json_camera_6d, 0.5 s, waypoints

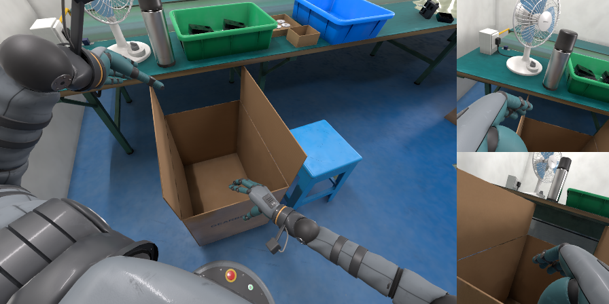R 37 165 617, -57 29 77, -38 -92 7, 96, tips 15 -10 124, 21 103 125, 4 104 126, -13 101 123, -28 101 104. L -194 -178 430, 52 -1 85, 71 56 -43, 96, tips 15 12 123, 21 -106 124, 4 -106 125, -13 -107 122, -28 -104 102. Camera 1162, 0 -59 -81
{"right": {"position": [0.037, 0.165, 0.617], "rotation": [-0.729, 0.251, -0.637, -0.375, -0.925, 0.066], "gripper": 0.096, "thumb": [0.015, -0.010, 0.124], "index": [0.021, 0.103, 0.125], "middle": [0.004, 0.104, 0.126], "ring": [-0.013, 0.101, 0.123], "little": [-0.028, 0.101, 0.104]}, "left": {"position": [-0.194, -0.178, 0.430], "rotation": [0.470, -0.831, -0.298, 0.713, 0.556, -0.426], "gripper": 0.096, "thumb": [0.015, 0.012, 0.123], "index": [0.021, -0.106, 0.124], "middle": [0.004, -0.106, 0.125], "ring": [-0.013, -0.107, 0.122], "little": [-0.028, -0.104, 0.102]}}

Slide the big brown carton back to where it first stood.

{"right": {"position": [0.042, 0.180, 0.642], "rotation": [-0.735, 0.250, -0.631, -0.368, -0.928, 0.062], "gripper": 0.096, "thumb": [0.015, -0.012, 0.123], "index": [0.021, 0.106, 0.124], "middle": [0.004, 0.107, 0.125], "ring": [-0.012, 0.107, 0.122], "little": [-0.028, 0.105, 0.102]}, "left": {"position": [-0.194, -0.178, 0.430], "rotation": [0.470, -0.830, -0.299, 0.713, 0.557, -0.425], "gripper": 0.096, "thumb": [0.015, 0.012, 0.123], "index": [0.021, -0.106, 0.124], "middle": [0.004, -0.106, 0.125], "ring": [-0.013, -0.107, 0.122], "little": [-0.028, -0.104, 0.102]}}
